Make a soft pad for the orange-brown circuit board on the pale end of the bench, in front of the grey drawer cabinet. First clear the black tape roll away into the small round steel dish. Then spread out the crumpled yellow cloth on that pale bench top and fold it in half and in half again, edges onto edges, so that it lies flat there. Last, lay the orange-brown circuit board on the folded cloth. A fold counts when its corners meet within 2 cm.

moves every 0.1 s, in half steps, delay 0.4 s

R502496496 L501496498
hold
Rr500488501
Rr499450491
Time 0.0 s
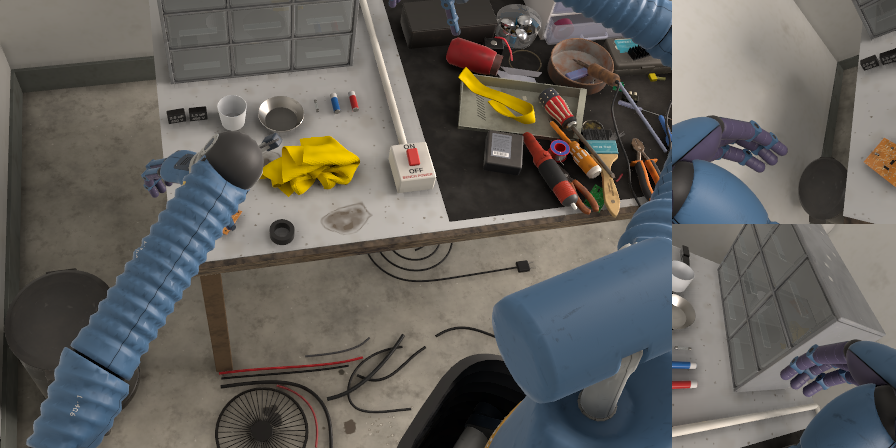C557 R555778554500600500417500556116t515473639i523611642m506611642r489611637e686758500 L456784444500600500583500444116t515527639i523389642m506389642r490388637e425758319

Ri501500500r500427464
Rr502437437
Rr502470444
hold
Rr501500491
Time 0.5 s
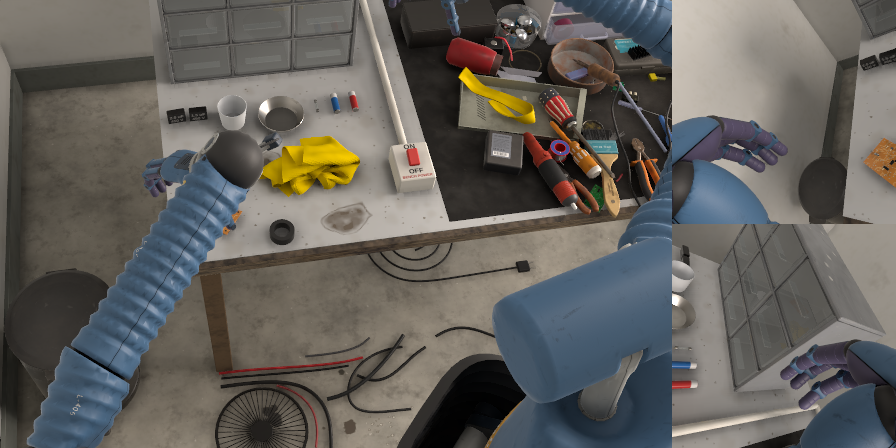C557 R555778553500600500417500556116t515473639i523611642m506611642r489561627e686758500 L456784444500600500583500444116t515527639i523389642m506389642r490388637e425758319

hold
hold
hold
R500498496
R499502493
R497504492499498502500
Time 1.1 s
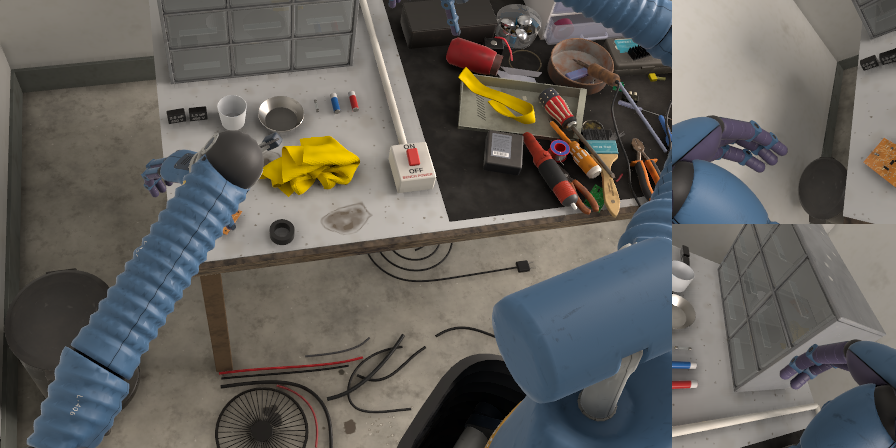C557 R555778553500600500417500556116t515473639i524611642m506611642r491531571e686758500 L456784444500600500583500444116t515527639i523389642m506389642r490388637e425758319

R496508489e497506501
R494510489499498502500e497506501
R490512487499498502500e495506502
R488512486497498501500e494502504
R487514484497496501500
R486518481497496501500e495512502
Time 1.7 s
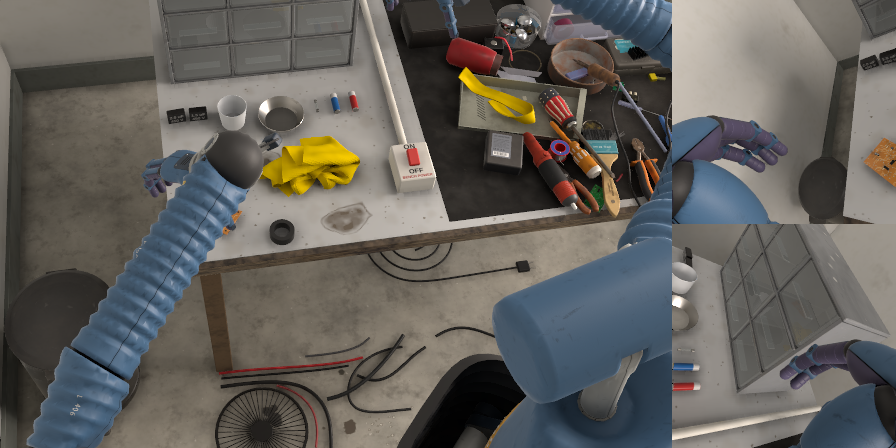C557 R554781552499600499417500555116t515473639i524611642m506611642r491531571e686760500 L456784444500600500583500444116t515527639i523389642m506389642r490388637e425758319

R485514480498496504500
R482518477498496504500 L502494496
R479526473497494503500
R475522472497494503500e484524506
R471522470497494503500e482526507
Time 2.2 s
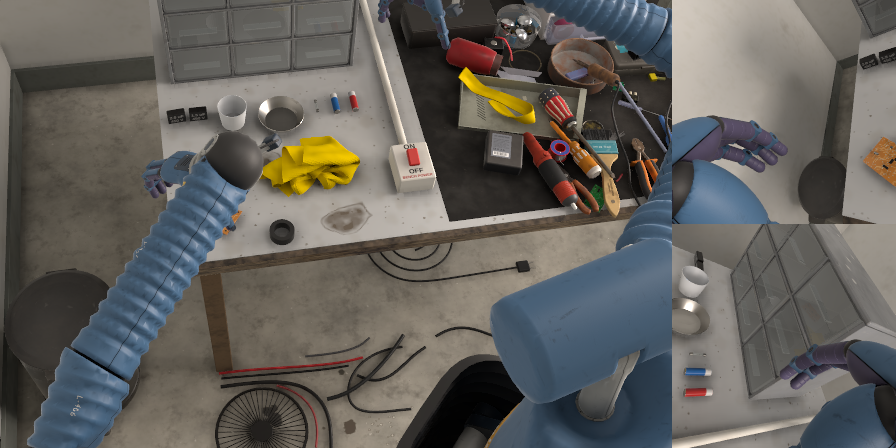C557 R550785549498600497415500553116t515473639i524611642m506611642r491531571e684761500 L456783444500600500583500444116t515527639i523389642m506389642r490388637e425757319

R469522467498494504500e482526507
R465520465498492504500e479528508
R464522463497490503500e475532509
R461520459496490505500e475530509
R458520456496490505500e472526510
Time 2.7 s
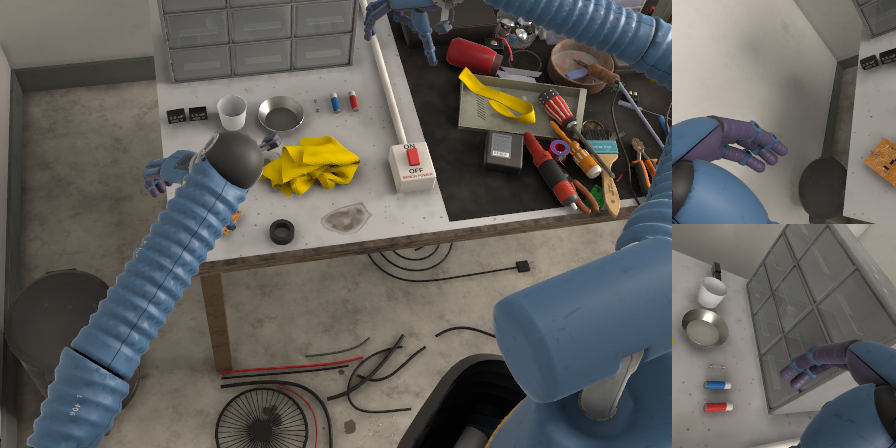C557 R542792542496600494412499548116t515473639i524611642m506611642r491531571e681765502 L456784444500600500583500444116t515527639i523389642m506389642r490388637e425758319

R455522452498490504500e467526512
R453518452498490504500e462524512
R452518449498488504500e462522512
R451516446498488504500e460516513
R452514445498488504500e464512513
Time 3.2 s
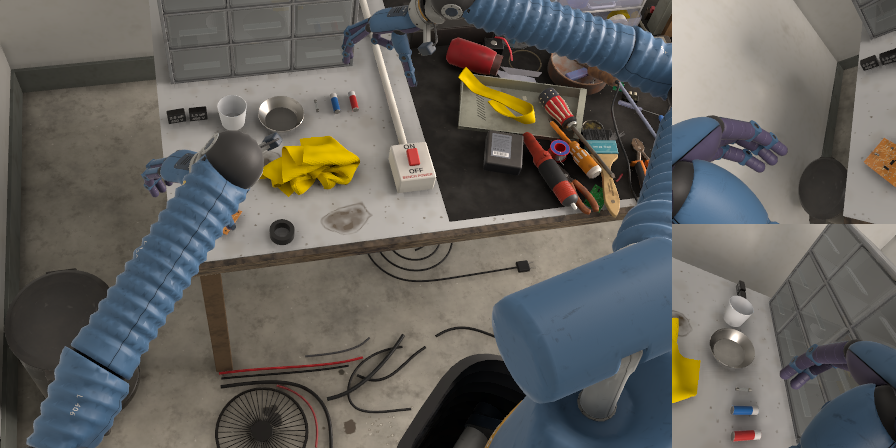C557 R533799532494599491409498541116t515473639i524611642m506611642r491531571e675771504 L456784443500600500583500444116t515527639i523389642m506389642r490388637e425758319

R453512443498488504500e460510513
R452510440498486504500e460508513
R453510438499486502500e457506514
R455508437501486503500e457502514
R457508438501486503500e455500513
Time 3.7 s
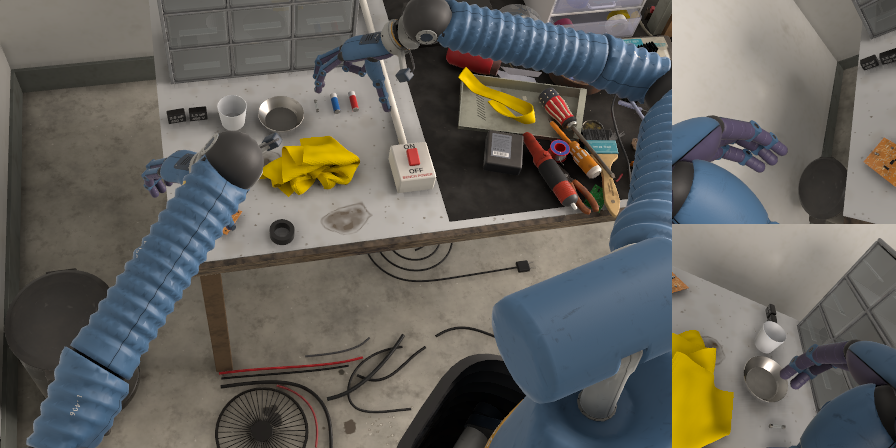C557 R520804519492599489405496531116t515473639i524611642m506611642r491531571e666774507 L456784444500600500583500444116t515527639i523389642m506389642r490388637e425758319

R457504438501486503500e455498513
R460502437502486501500e455492513
R463504438502486501500e458490512
R467502440502486501500e456488511
R470504443502486501500e460486511
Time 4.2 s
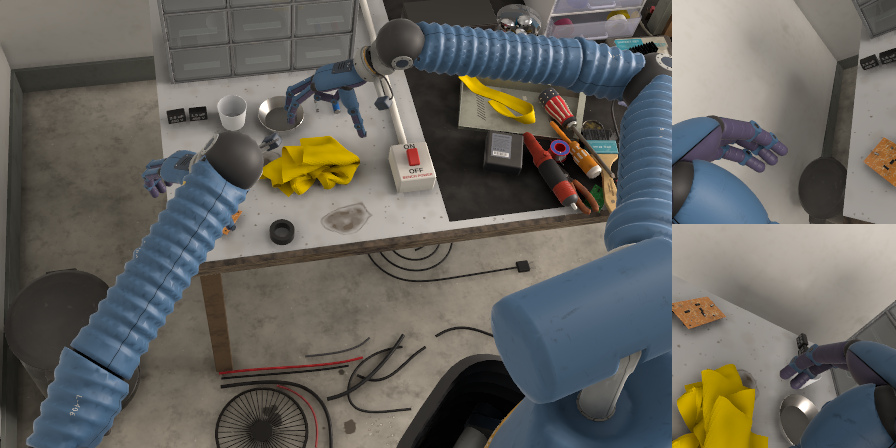C557 R508807504492599488402495519116t515473639i524611642m506611642r491531571e655773511 L456784443500600500583500444116t515527639i523389642m506389642r490388637e425758319

R472504444502486501500e458482510
R475500446503488499500e461482509
R479500447504488500500e464482508
R482502451504488500500e464478508
R485502454504488500500e466476507
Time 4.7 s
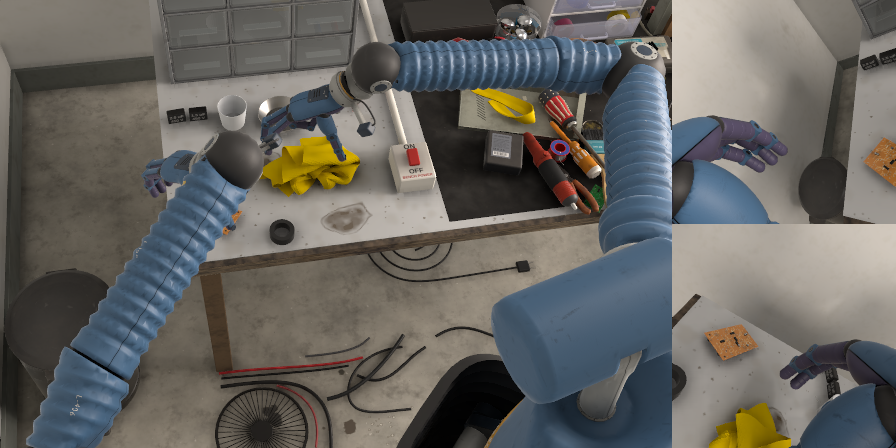C557 R498809489493599489400494506116t515473639i524611642m506611642r491531571e645769514 L456784443500600500583500444116t515527639i523389642m506389642r490388637e425758319

R485500459503490499500e469478506
R489500460503490497500e467476505
R492502464505492498500e472476505
R494500469505492498500e474476504
R495500472505492498500e479478504
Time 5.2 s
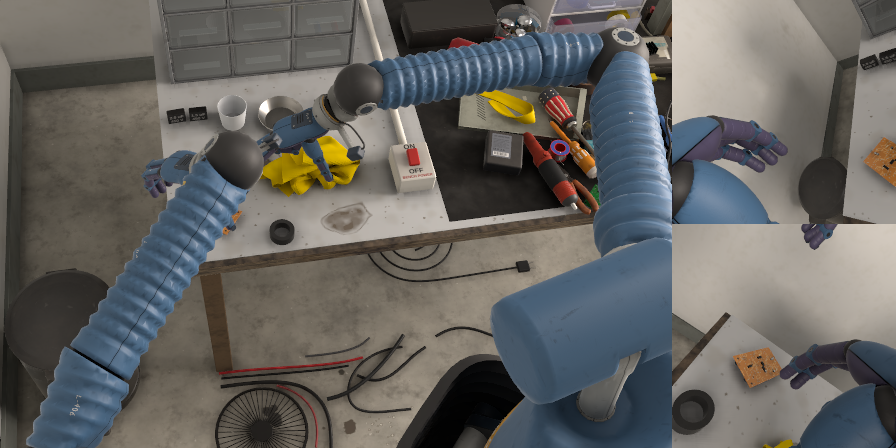C557 R493811477495600492400495495116t515473639i524611642m506611642r491531571e636763516 L456784443500600500583500444116t515527639i523389642m506389642r490388637e425758319

R497500472503492499500e480478502
R498500475503494499500e480478502
R500500480503494497500e480478502
R499500482503496497500e484486502
R498498484503496499500e487488501
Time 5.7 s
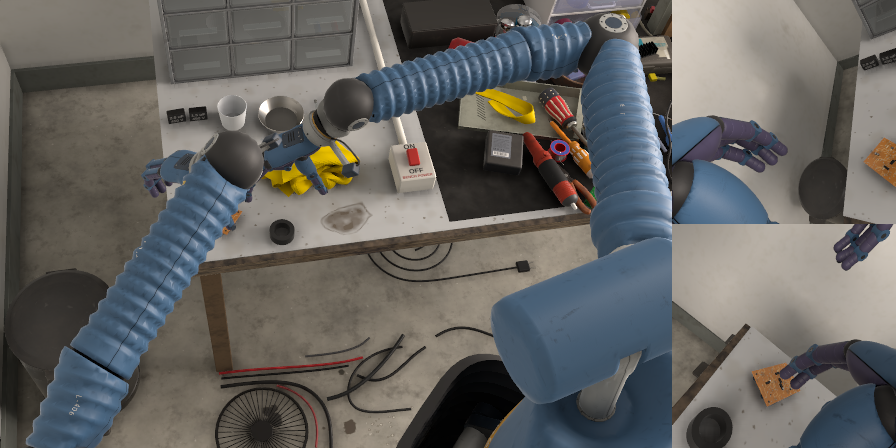C557 R491812469498600496401497488116t515473639i524611642m506611642r491531571e630756517 L456784444500600500583500444116t515527639i523389642m506389642r490388637e425757319

R500498485504496500500e488484502
R503500488e487488501
R501498492503498499500e491492501
R501498494e489496500
Re494494499
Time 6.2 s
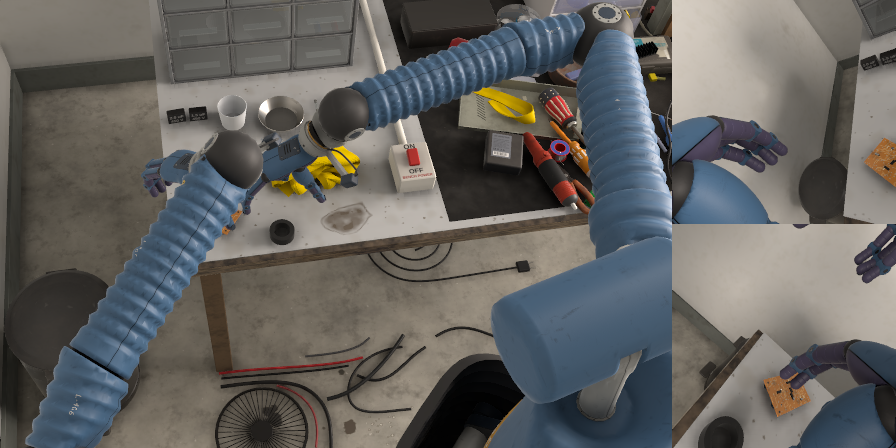C557 R491813465499600498401499483116t515473639i524611642m506611642r491531571e627751517 L456783444500600500583500444116t515527639i523389642m506389642r490388637e425758319

hold
R501494498500498500500
hold
hold
R499496497
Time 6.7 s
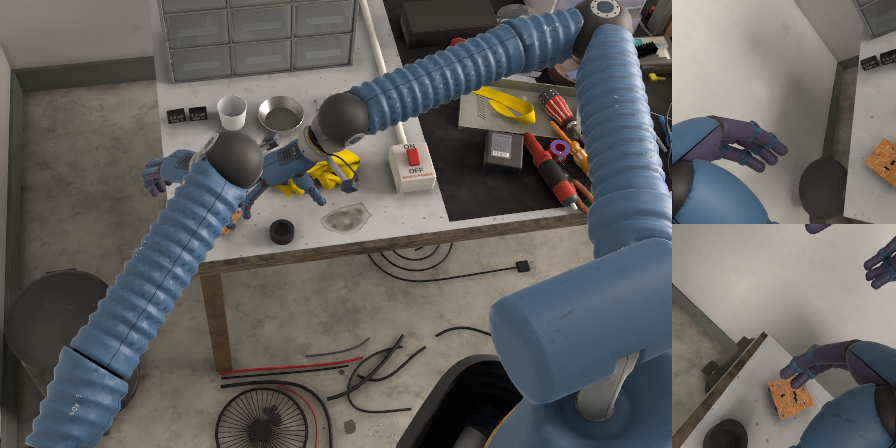C557 R491813463500600500402500482116t515473639i524611642m506611642r491531571e626749517 L456784443500600500583500444116t515527639i523389642m506389642r490388637e425758319

hold
hold
R502494496
R502492496
hold
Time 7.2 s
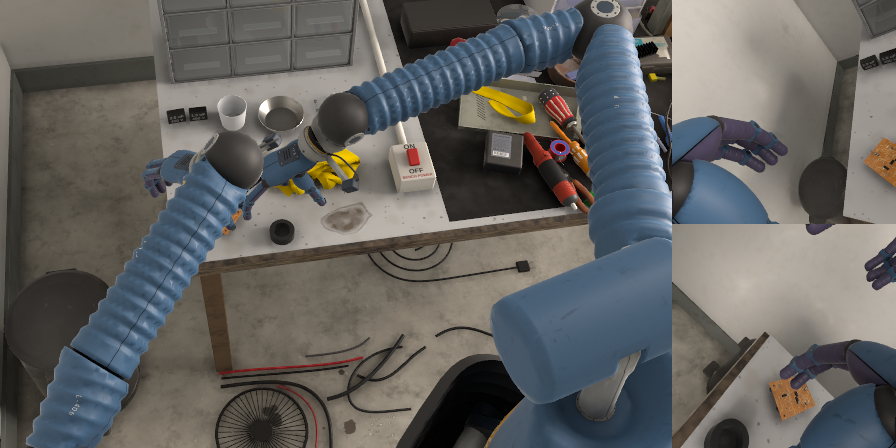C557 R491813463500600500402500481116t515473639i524611642m506611642r491531571e626749517 L456784443500600500583500444116t515527639i523389642m506389642r490388637e425758319

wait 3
Li498500500m499513500r500504501
Li496500500m498545490r499528498
Li493500500m499566465r500569474
Li494500500m501558449r501572445
Lm502531452r502547439
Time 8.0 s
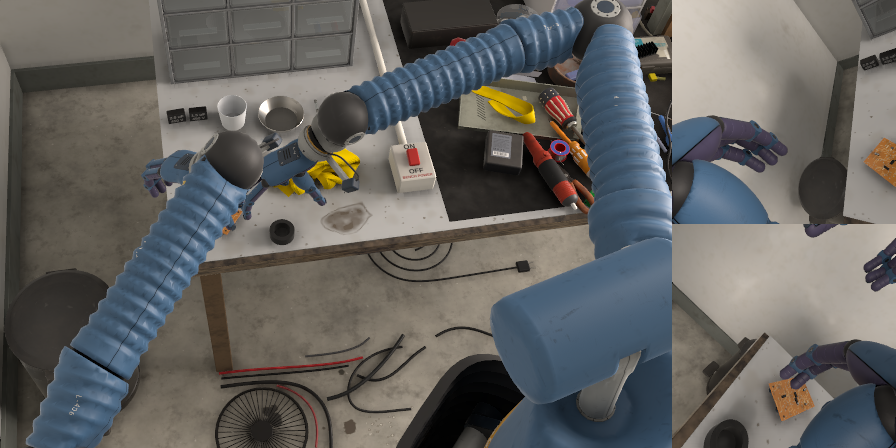C557 R491813463500600500402500481116t515473639i524611642m506611642r491531571e626748517 L456784443500600500583500444116t515527639i522389642m505397642r490391638e425758319

Lm501510478r502513459
Lm501502491
Lm500501495
Rt500502501i500498500m500498500 L500498500500502500500t500497501i500503500r500500499
R502500496t500505502i500494500m500494500 L500500511500508500500t500494502i500506500m500500497r500500499
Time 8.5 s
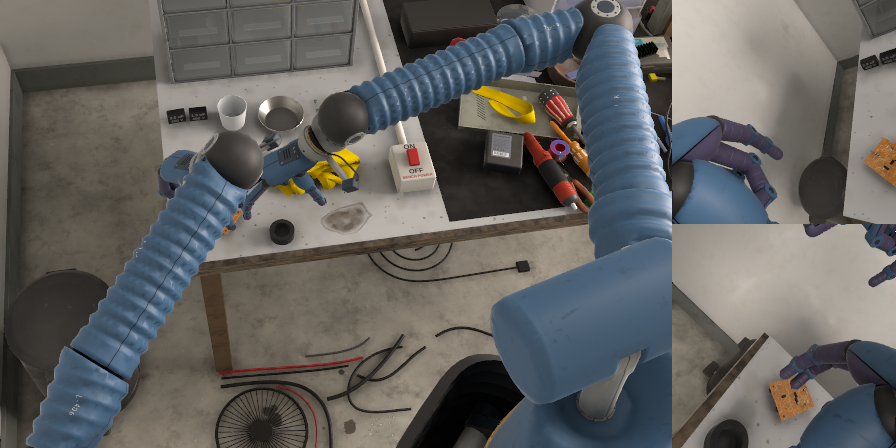C557 R491813463500600500402500481116t515473639i524611642m506611642r491531571e626748517 L456784443500600500583500444085t515527639i515389642m506465586r491469575e425758319

R500504496t500508502i500491500m500491500 L499504523502518501500t500491502i500509500
R499508497t500510502i500490500m500489500 L498508536502528501500t500490502i500510500
R499510497t500510501i500490500m500489500 L495510546500534500500t500490503i500511500
R501510498t500508503i500489500m500489500 L496510550500536500500t500491502i500511500
R501510498t500511500i500489500m500489500 L496510550503536499500t500488500i500511500
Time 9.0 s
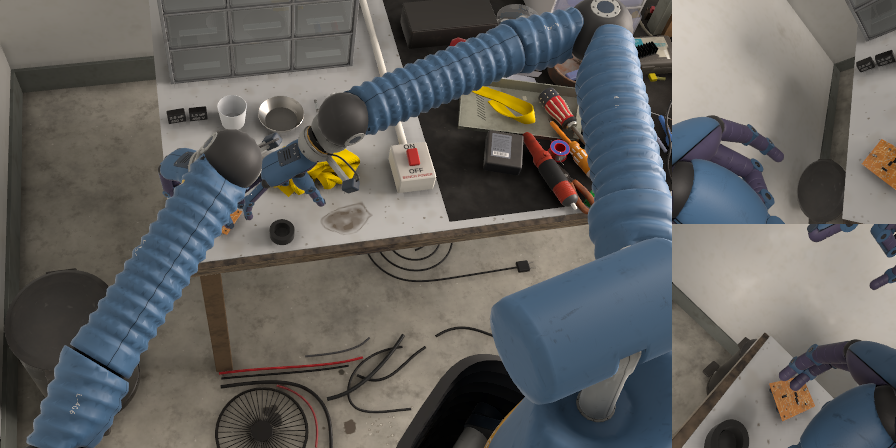C557 R491814463500600500402500481109t515479641i524603642m506604642r491531571e626749517 L456785447500600500577500437074t515521640i515397642m506466581r491469571e426758320

R501510498t500510504i500499500m500499500r500500499 L497512549503536499500t500489499i500510500e507516518
R499510497t500499500i500499500m501500500 L494510550502538501500t500492499i500510500e509508525
R499510497502502501500t500498498i500498500m500498500 L496510550502538501500t500498500i500511500
R500512496t500501496i500495500m500495500 L496512550503536499500t500497498i500511500
R500510496t500505498r500500501 L496512550503536499500t500495498i500511500
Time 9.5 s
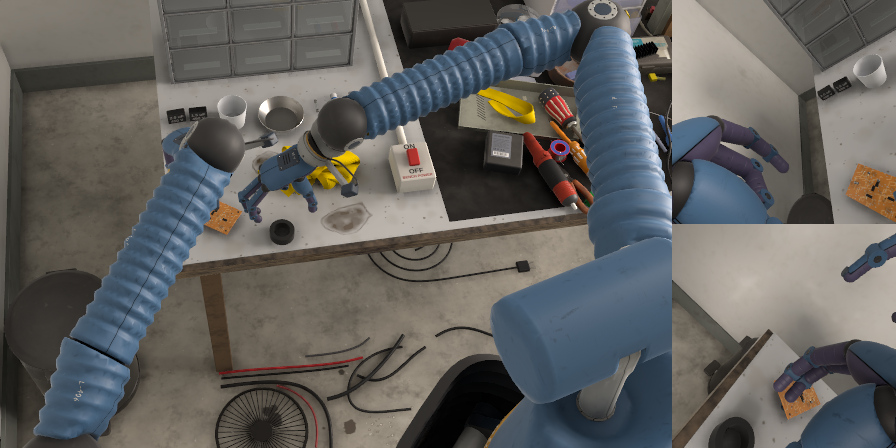C557 R491817463500600500402500481080t515494644i524589642m506590642r491531571e626750517 L454788459500600499556500417050t515504643i515413642m506466581r491469570e427761325

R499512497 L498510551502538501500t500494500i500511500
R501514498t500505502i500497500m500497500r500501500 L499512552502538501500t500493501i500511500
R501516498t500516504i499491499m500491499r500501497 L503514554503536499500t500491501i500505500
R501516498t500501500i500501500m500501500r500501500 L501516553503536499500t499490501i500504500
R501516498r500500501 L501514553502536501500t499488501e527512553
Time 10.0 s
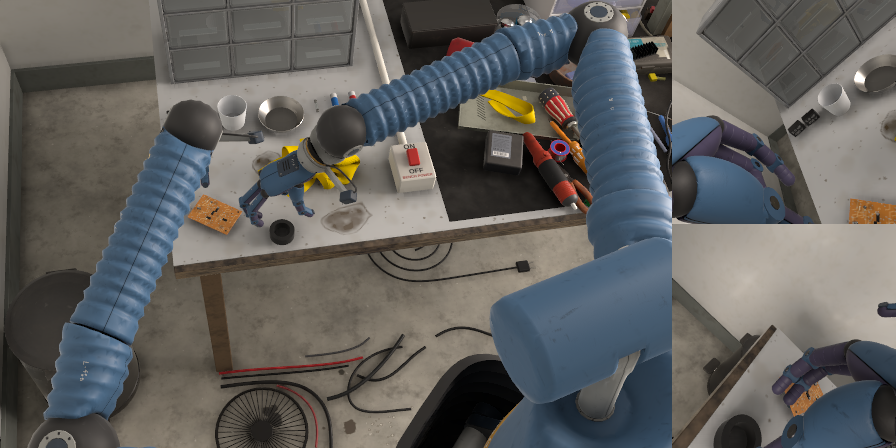C557 R491821463500600500402500482078t515494642i524587642m506587642r491531571e625752518 L453792473500600500525500403037t515499643i515430642m506465581r491469570e430764333

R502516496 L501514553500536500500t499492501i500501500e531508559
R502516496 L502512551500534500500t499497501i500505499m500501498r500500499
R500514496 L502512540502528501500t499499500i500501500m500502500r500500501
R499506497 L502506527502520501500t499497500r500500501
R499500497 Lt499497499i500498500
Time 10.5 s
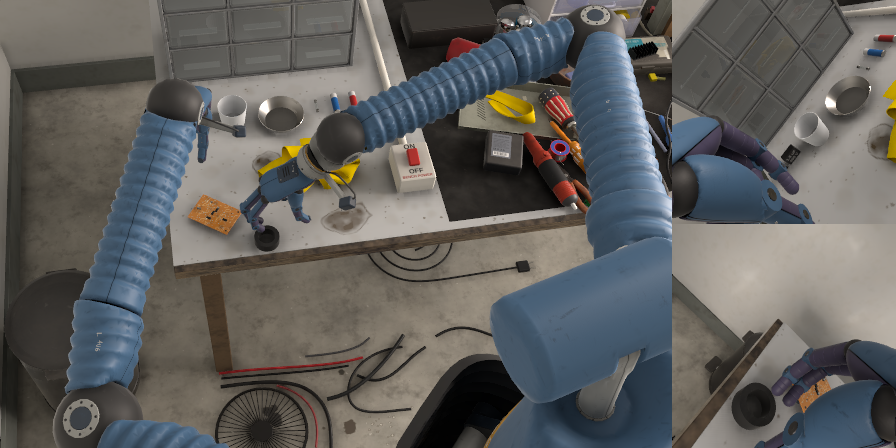C557 R491827463500600500402500482075t515496642i524587642m506587642r491532571e625754517 L454797490500600500488500401021t516486645i515437642m506464580r491469570e437767345

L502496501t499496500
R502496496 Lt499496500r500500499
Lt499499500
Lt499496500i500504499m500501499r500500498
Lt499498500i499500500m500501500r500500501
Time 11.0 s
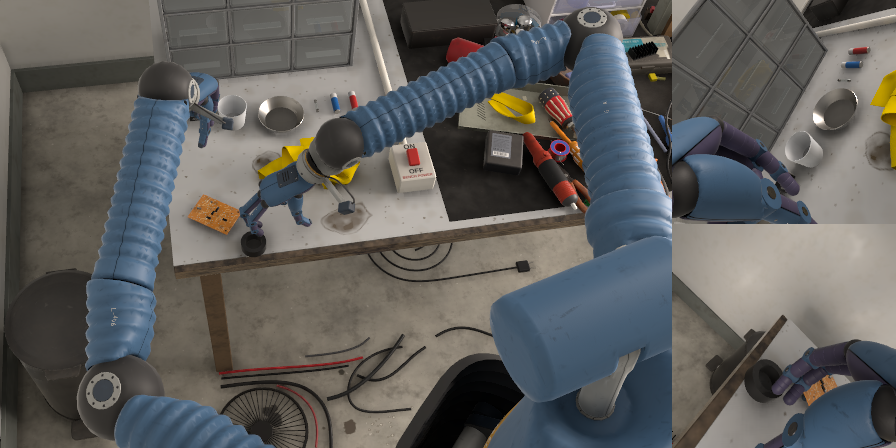C557 R491829463500600500402500482076t515496642i524587642m506587642r491532571e624755517 L454799495500600500477500403019t516485644i515437642m506465580r491469571e441768352

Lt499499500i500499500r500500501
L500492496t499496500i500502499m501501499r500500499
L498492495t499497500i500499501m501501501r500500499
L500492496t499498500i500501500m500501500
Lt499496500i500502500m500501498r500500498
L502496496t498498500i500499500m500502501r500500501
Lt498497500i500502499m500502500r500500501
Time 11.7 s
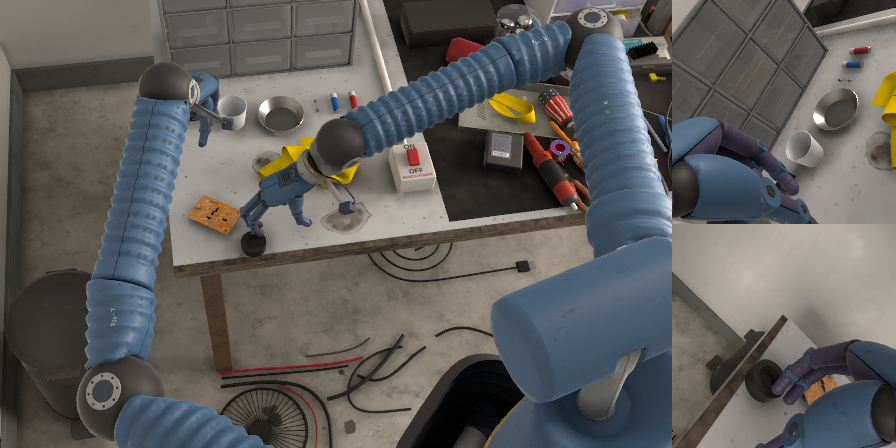C557 R491829463500600500402500482076t515496642i524587642m506587642r491532571e624755517 L453799495500600500477500403017t517483645i515438642m507464580r491469570e441768352

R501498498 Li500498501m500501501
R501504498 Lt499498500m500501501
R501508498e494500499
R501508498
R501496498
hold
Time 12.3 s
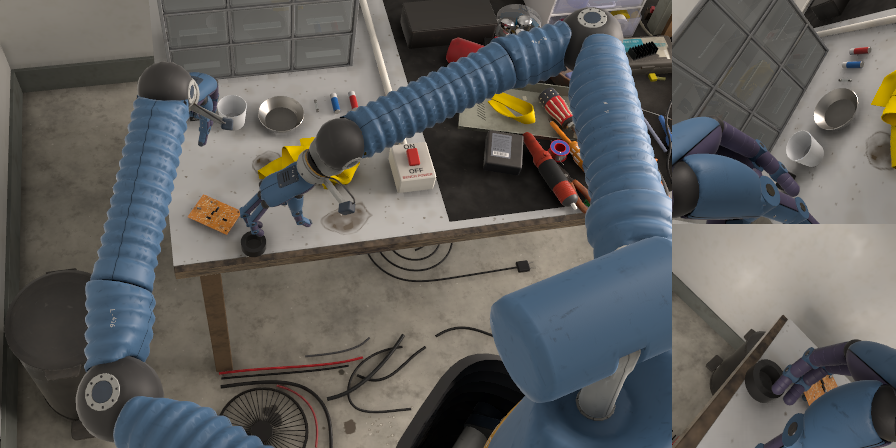C557 R491830463500600500402500482076t515496642i524587642m506587642r491532571e624756517 L454798495500600500477500403016t516481645i515437642m506464580r491469570e440768352

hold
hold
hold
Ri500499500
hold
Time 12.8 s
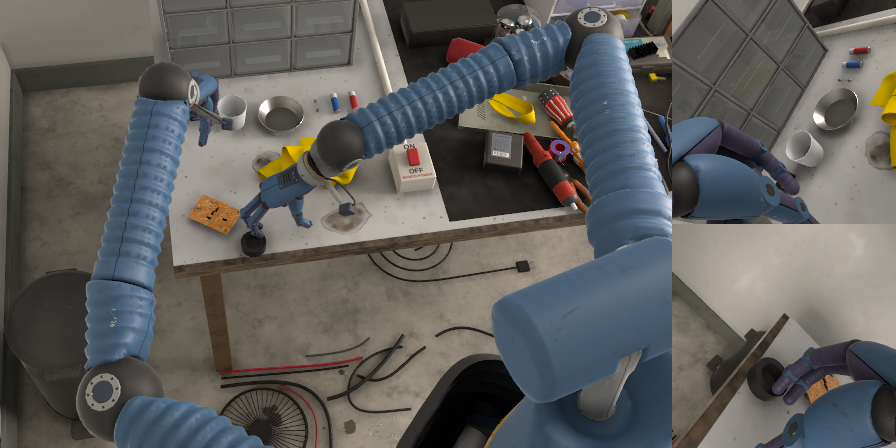C557 R491830463500600500402500482076t515496642i524587642m506587642r491532571e624755517 L454799495500600500477500403016t516481645i515437643m506464580r491469570e441768352

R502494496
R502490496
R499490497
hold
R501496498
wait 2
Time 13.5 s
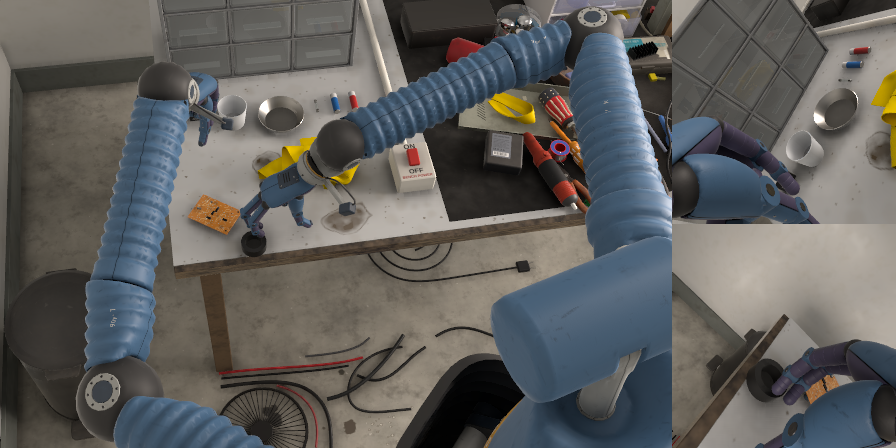C557 R491829463500600500402500482076t515496642i524587642m506587642r491532571e624755517 L454798495500600500477500403016t516481645i515437643m506464580r491469570e441768352

R494486493
R485476489
R469472480499498497500
R455480472
R450494470500500500500
R455506472
R471514481
